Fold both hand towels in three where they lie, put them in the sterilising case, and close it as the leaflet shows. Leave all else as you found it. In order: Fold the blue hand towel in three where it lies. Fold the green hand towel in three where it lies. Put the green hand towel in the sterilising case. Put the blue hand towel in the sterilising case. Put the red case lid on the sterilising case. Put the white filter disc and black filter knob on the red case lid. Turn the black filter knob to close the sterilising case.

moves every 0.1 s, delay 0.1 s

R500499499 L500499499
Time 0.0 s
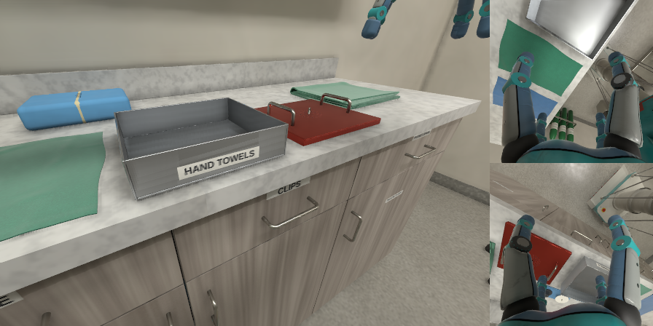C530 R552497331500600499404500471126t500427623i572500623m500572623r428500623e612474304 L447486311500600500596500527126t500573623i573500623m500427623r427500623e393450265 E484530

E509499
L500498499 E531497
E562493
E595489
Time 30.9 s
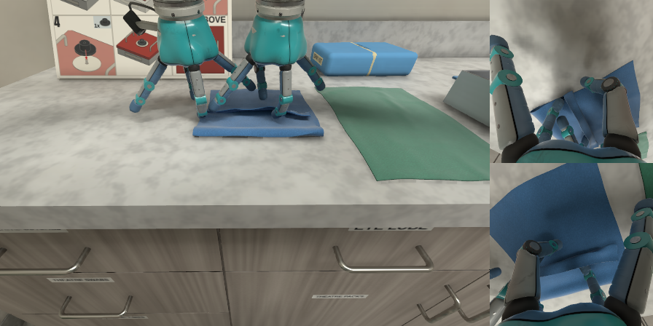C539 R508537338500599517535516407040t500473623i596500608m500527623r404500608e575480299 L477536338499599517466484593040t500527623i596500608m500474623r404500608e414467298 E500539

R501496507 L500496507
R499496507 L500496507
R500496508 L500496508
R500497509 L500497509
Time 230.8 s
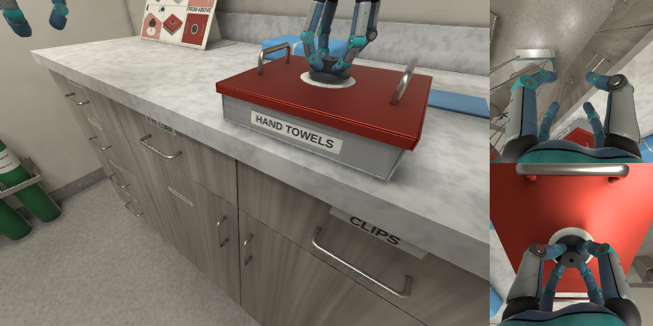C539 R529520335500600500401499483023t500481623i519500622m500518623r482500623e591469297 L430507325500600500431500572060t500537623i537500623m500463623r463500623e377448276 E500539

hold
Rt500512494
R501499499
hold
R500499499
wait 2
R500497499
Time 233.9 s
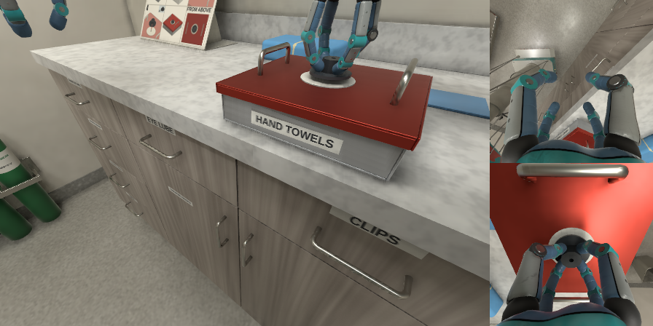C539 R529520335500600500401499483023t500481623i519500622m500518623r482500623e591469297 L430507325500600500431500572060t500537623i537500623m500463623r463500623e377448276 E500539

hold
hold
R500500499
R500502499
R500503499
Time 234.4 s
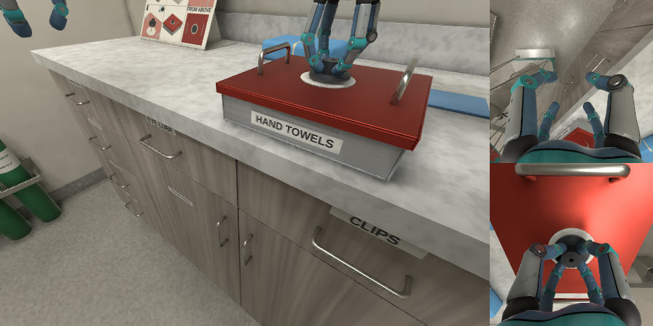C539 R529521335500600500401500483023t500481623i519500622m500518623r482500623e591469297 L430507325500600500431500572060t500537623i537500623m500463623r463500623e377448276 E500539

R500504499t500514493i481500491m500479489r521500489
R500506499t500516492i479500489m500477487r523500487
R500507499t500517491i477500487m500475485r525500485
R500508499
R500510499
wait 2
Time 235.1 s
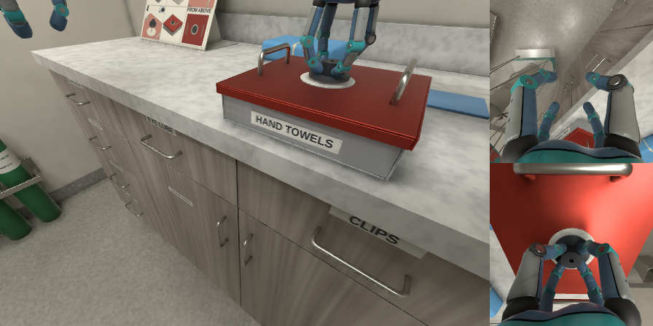C539 R529521335500600501401500483023t500481622i519500622m500518622r482500622e591470297 L430507325500600500431500572060t500537623i537500623m500463623r463500623e377448277 E500539

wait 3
R500507499
R500505499499501500500
R500504499499503500500
R500503498499507500500
R500502498500511500500
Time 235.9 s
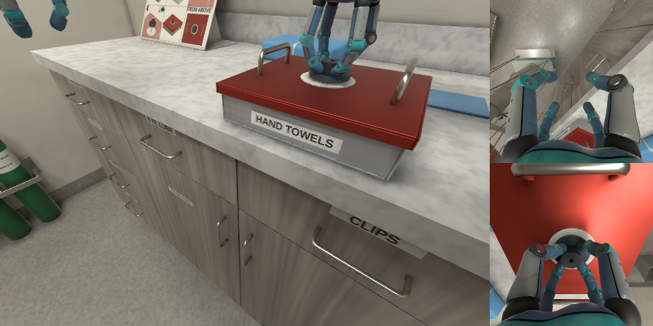C539 R529521335500600500401500489023t500481622i519500622m500518622r482500622e591470297 L430507325500600500431500572060t500537623i537500623m500463623r463500623e377448277 E500539

R500502498500514500500
R500502498499516500500
R500502498499516500500
R500502498500516500500
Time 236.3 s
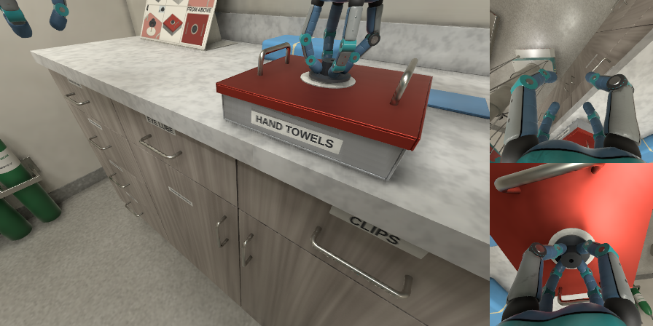C539 R529521335500600500401500511023t500481622i519500622m500518622r482500622e591470297 L430507325500600500431500572060t500537623i537500623m500463623r463500623e377448276 E500539

R500502498500515500500
R500502498499512500500
R499502498499507500500e499508500
R495502498500504500500e493536499
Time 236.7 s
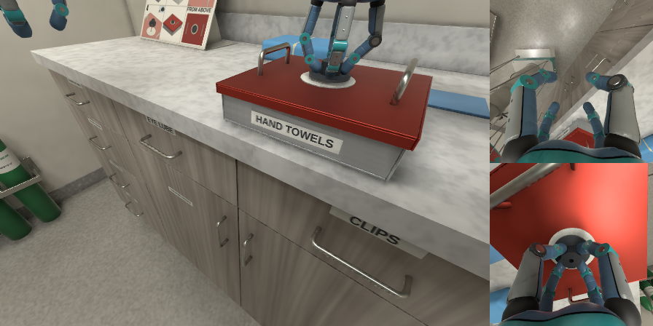C539 R529521335500600500404500528023t500481622i519500622m500517622r482500622e591470297 L430507325500600500431500572060t500537623i537500623m500463623r463500623e377448276 E500539

R498502498500505500500e487560496
R502502499499505501500e490546495
Re496519497
hold
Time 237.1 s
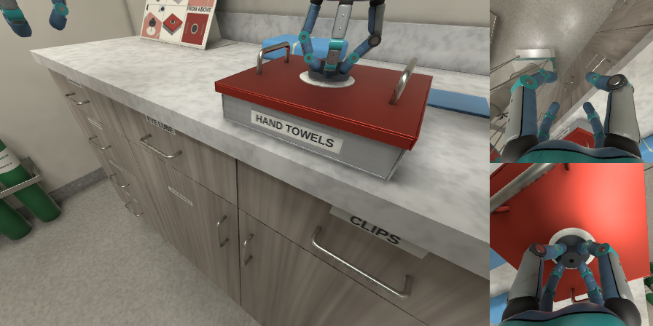C539 R529521335499600500405499533023t500481622i519500622m500518622r482500622e587487296 L430506325500600500431500572060t500537623i537500623m500463623r463500623e377448276 E500539

hold
hold
R501500498
R501498498e503495500
R501497499e503492501
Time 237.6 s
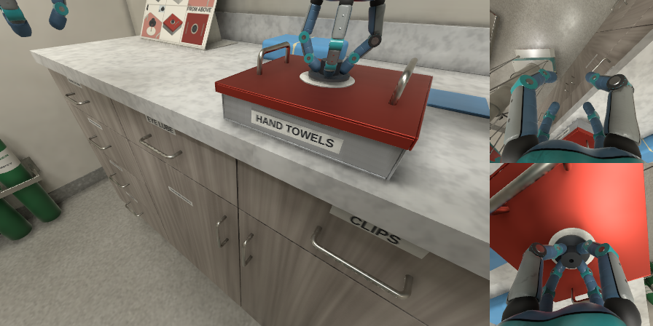C539 R529521334499600500405500533023t500481622i519500622m500518622r482500622e587486296 L430507325500600499431500572060t500537623i537500623m500463623r463500623e377448276 E500539

R501495499
Rt500515492i479500488m500477487r522500487
Rt500517491i477500487m500475485r525500485
hold
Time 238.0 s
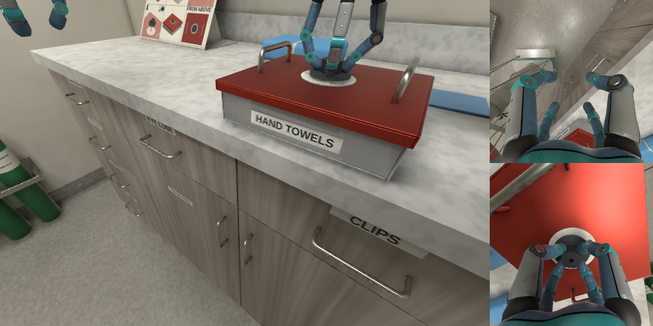C539 R529520334499600499406500533023t500481622i519500622m500518622r482500622e588485296 L430506325500600499431500572060t500537623i537500623m500463623r463500623e377448276 E500539

hold
R500500499
R500502499
hold
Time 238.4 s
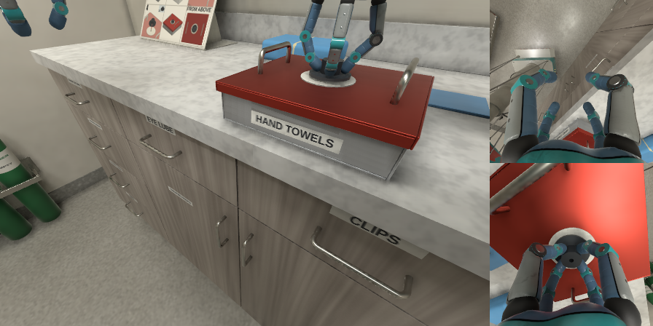C539 R529521335499600500405499533023t500481622i519500622m500518622r482500622e588485296 L430507325500600500431500572060t500537623i537500623m500463623r463500623e377448276 E500539

Rt500514493i480500489m500478488r521500488
Rt500511495i484500492m500482491r518500491
Rt500512494i483500491m500481490r519500490
Rt500510495i486500493m500484492r516500492
Rt500504499i495500498m500494498r506500498
Rt500499500i501500500m500501500r499500500
Rt500498500i502500500m500502500r498500500
Rt500497500i503500500m500503500r497500500
Rt500496500i504500500m500504500r496500500
Rt500488500i510500500m500513500r487500500
Rt500487500m500515500r485500500
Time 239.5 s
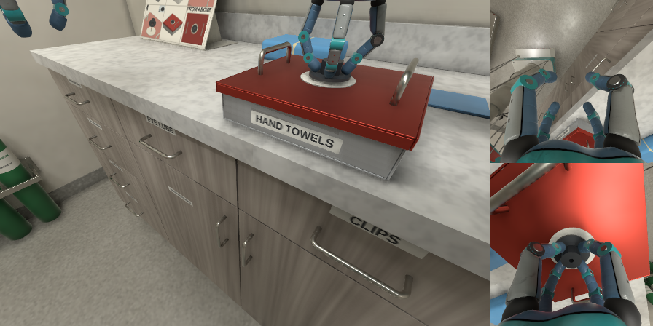C539 R529521335499600500405499533030t500478622i523500622m500521622r479500622e588485296 L430507325500600500431500572060t500537623i537500623m500463623r463500623e377448276 E500539

R500500499t500487500i507500501m500515500r485500500
Rt500494500m500511500r489500500
Rt500501500i503500501m500503500r496500500
Rm500497501r502500501
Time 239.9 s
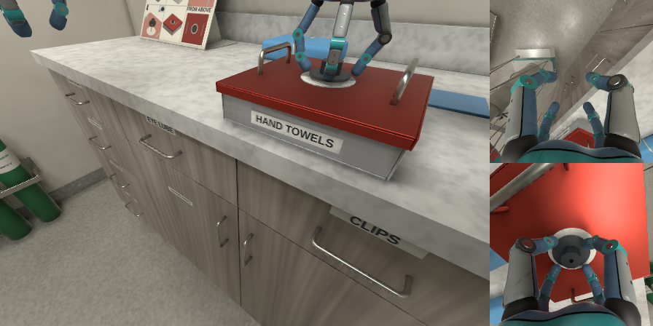C539 R529521335499600499406499533059t500464623i529500622m500536623r464500622e588485296 L430507325500600500431500572060t500537623i537500623m500463623r463500623e377448276 E500539

R500499499t500504501i504500502r505500501
R500498499i505500502
R500497499m500498500
Ri505500501
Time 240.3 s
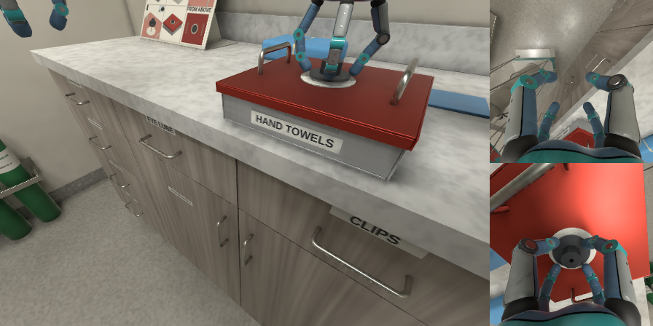C539 R529521335499600499406500533051t500468623i530500623m500533623r467500623e588485296 L430507325500600500431500572060t500537623i537500623m500463623r463500623e377448276 E500539

hold
Ri499500500m500499500
hold
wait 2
R500497499
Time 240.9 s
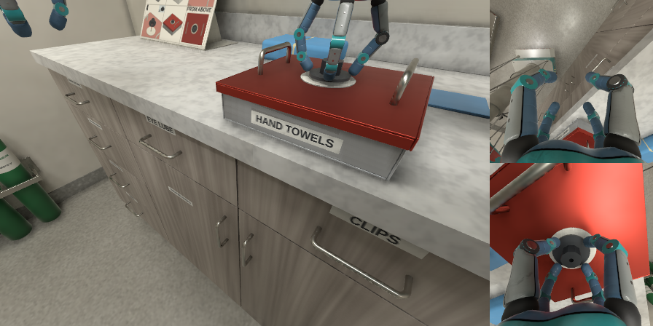C539 R529521335499600499406500533050t500469624i532500624m500532623r468500623e588485296 L430507325500600499431500572060t500537623i537500623m500463623r463500623e377448276 E500539

hold
hold
hold
R500498499500479500500e504488501
R500498499500457500500e506483501
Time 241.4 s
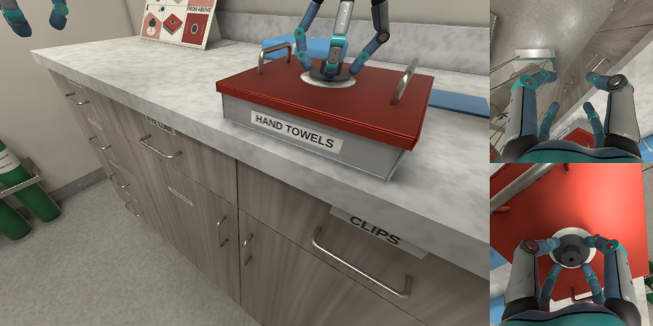C539 R529521334499600499404500529050t500469624i532500624m500532623r468500623e588483296 L430507325500600500431500572060t500537623i537500623m500463623r463500623e377448276 E500539

R501498499501450500500
R500499498500449500500
R500499499500449500500
R500498499500449500500
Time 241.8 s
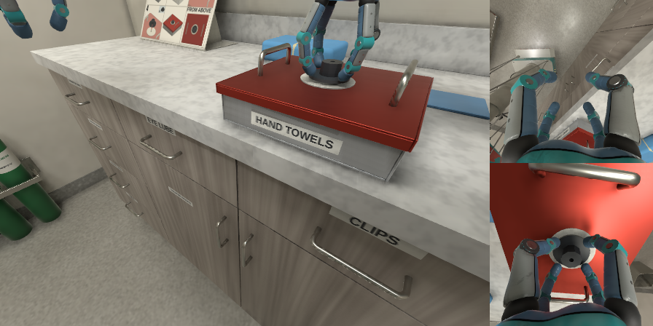C539 R529521334500600499411500455049t500469624i532500624m500532623r468500623e590479296 L430507325500600500431500572060t500537623i537500623m500463623r463500623e377448276 E500539

R500497499500449500500
R500498499500449500500
R500499499501449500500
R500499499501449500500
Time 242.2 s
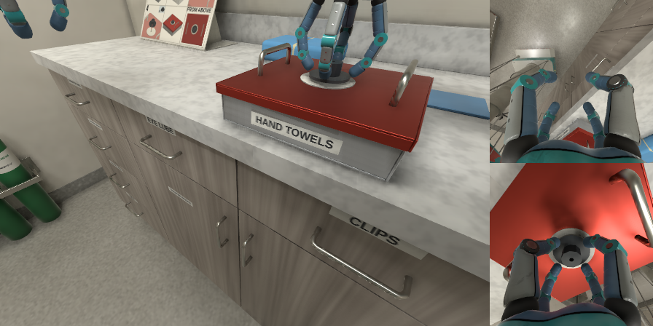C539 R529521335500600499467500405050t500469624i532500624m500532623r468500623e590477297 L430507325500600500431500572060t500537623i537500623m500463623r463500623e377448276 E500539

R501498499500449500500
R500498499500449500500
R500498499500449500500
R500498499500449500500
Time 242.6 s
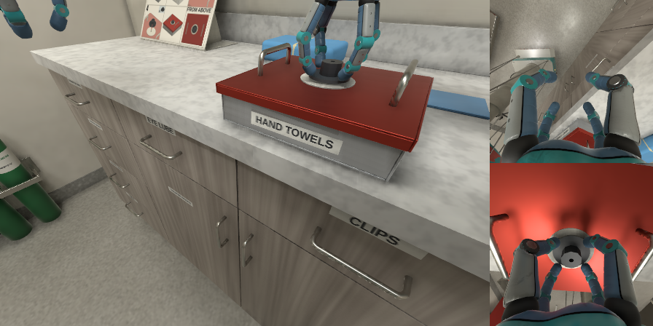C539 R529521334501600500543500410050t500469624i532500624m500532623r468500623e591475297 L430507325500600500431500572060t500537623i537500623m500463623r463500623e377448276 E500539

R500498499500449500500
R500498499500449500500
R500498500500449500500
R500499500500449500500
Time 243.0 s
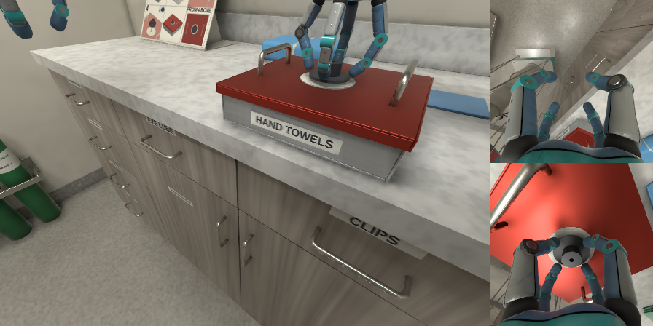C539 R529521334501600500594500465049t500469624i532500624m500532623r468500623e591474297 L430507325500600500431500572060t500537623i537500623m500463623r463500623e377448276 E500539

R500499499500449500500
R500498498500449500500
R500498499500449500500
R500499499500449500500
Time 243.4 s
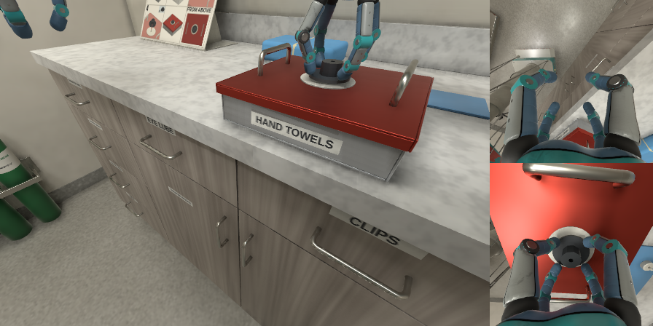C539 R529521334500600500591500541050t500469624i532500624m500532623r468500623e591473297 L430507325500600499431500572060t500537623i537500623m500463623r463500623e377448276 E500539

R500499499500449500500e500502500
R500498499500449500500
R500498499500449500500
R500498499500453500500
